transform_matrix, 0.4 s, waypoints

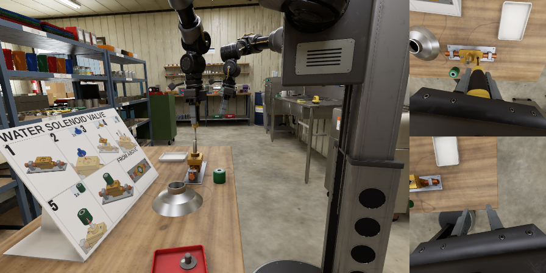R 403 -296 203, 23 9 -97, 37 -93 0, 38. L 440 -19 203, 0 0 -100, 5 -100 0, 30. Camera 138 759 336, 31 -92 -23, -95 -32 -3
right matrix: 0.899 0.374 0.227 0.403 0.362 -0.927 0.093 -0.296 0.245 -0.001 -0.970 0.203; gripper: 0.038
left matrix: 0.999 0.048 -0.005 0.440 0.048 -0.999 0.003 -0.019 -0.005 -0.003 -1.000 0.203; gripper: 0.030

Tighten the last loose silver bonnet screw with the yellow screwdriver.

right matrix: 0.899 0.374 0.226 0.403 0.362 -0.927 0.093 -0.296 0.244 -0.002 -0.970 0.203
left matrix: 0.935 0.356 -0.011 0.440 0.356 -0.935 -0.007 -0.020 -0.013 0.003 -1.000 0.213; gripper: 0.000
